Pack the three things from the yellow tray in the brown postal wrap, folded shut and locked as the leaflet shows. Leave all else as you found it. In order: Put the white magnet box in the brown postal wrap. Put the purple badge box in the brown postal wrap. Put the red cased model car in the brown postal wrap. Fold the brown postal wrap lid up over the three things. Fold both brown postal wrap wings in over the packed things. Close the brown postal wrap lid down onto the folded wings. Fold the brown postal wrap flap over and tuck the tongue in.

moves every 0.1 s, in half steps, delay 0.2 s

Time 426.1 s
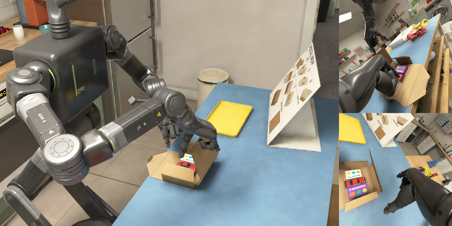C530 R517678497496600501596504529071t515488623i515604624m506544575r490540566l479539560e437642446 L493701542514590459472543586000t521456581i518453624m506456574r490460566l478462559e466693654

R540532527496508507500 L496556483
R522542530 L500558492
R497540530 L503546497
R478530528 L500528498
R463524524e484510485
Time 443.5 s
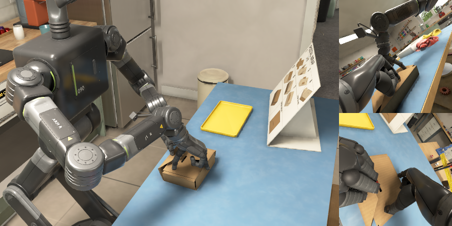C530 R511707516486599498598514514068t516491622i515605624m506544575r490540566l479539560e441656454 L497702531523575438475567570000t521456581i519459621m506456574r490460566l478462559e463694653

hold
Li500500499
hold
Ri501503498 Li500501500
Li500501500
Rt501501501 Li500502500
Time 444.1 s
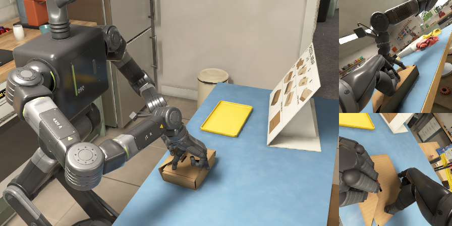C530 R511707516486599498598514514068t516492622i515606623m506544575r490540566l479539560e441656454 L497702531523575438475567570000t521456581i518458621m506456574r490460566l478462559e463694653

Li500503499
hold
Ri500504498 Li500502499
Li500501499
hold
Li500500499
Rt501501500
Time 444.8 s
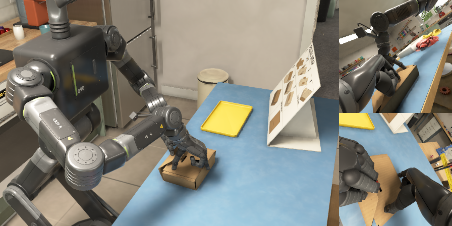C530 R511707516486599498598514514069t516491623i515607623m506544575r490540566l479539560e441656454 L497702531523575438475567570000t521456581i518459622m506456574r490460566l478462559e463694653

Li500501500
Li500500501
Ri501504498 Li500502500
Li500502499
Rt502501500
Li501503498
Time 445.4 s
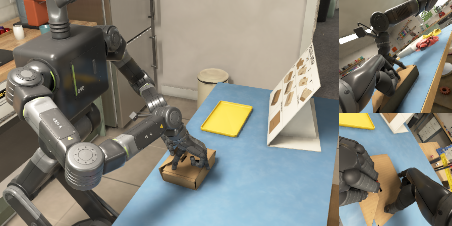C530 R511707516486599498598514514069t516491623i515607623m506544575r490540566l479539560e441656454 L497702531523575438475567570000t521456581i518458622m506456574r490460566l478462559e463694653

Li500501499
Ri500504498
hold
hold
hold
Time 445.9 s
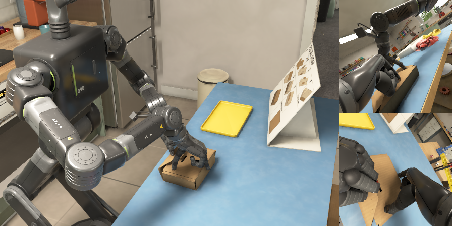C530 R511707516486599498598514514069t516491623i515607623m506544575r490540566l479539560e441656454 L497702531523575438475567570000t521456581i518458621m506456574r490460566l478462559e463694653

L501502498
Ri500504498 L505504497i500502499
L507504496
L507504496i500503499
L507502496
L507502494
